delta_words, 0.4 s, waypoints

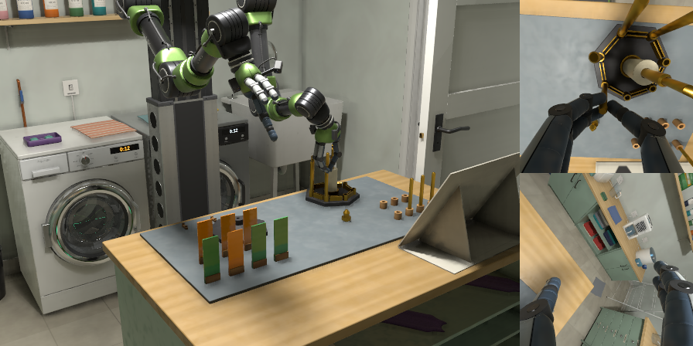R 19 279 1197, 40 59 -70, -7 -74 -67, 126, tips 0 -75 146, 12 74 147, -12 74 147. L 213 579 1743, 1 100 -1, 87 0 50, 0, tips 0 9 146, 12 -8 146, -12 -9 146. Base. Camera 1573, -1 32 95, 100 2 0

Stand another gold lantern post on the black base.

R right 0 tipaway 0i500500500m500500500 L right 1 tipaway 0 open 7t500504500i500496500m500496500 B500500500
